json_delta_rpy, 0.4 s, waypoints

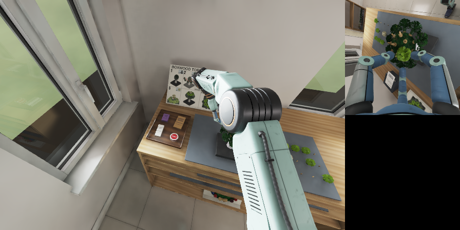R 567 75 1027, -17 -67 -72, 17 70 -69, 43, tips 0 -29 147, 25 15 146, -26 15 147. Base. Head 15 48. Camera 44 230 1570, 65 17 -74, 26 -97 0

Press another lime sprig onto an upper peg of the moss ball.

{"arm": {"position": {"x": 0.9, "y": 4.4, "z": 7.0}, "rotation": {"roll": -0.1, "pitch": 0.1, "yaw": 0.0}, "thumb": {"thumb_x": 0.0, "thumb_y": 0.4, "thumb_z": -0.1}, "index": {"index_x": -0.1, "index_y": 0.5, "index_z": -0.1}, "middle": {"middle_x": -0.9, "middle_y": 0.0, "middle_z": -0.1}}, "base": {"forward": 0.0, "left": -0.1, "turn_left": 0.0}}
